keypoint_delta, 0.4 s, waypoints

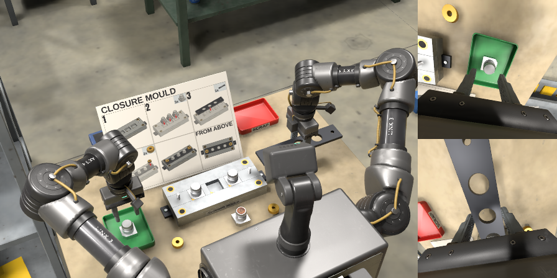R 246 1325 1247, 0 100 0, 41 0 -91, 58. L -273 1341 996, 0 100 0, -91 0 -41, 47. Base. Camera 2299, -2 72 69, 100 3 0

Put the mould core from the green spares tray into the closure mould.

R500496499504500490496500509 L498512498499500501499500501 B500500500
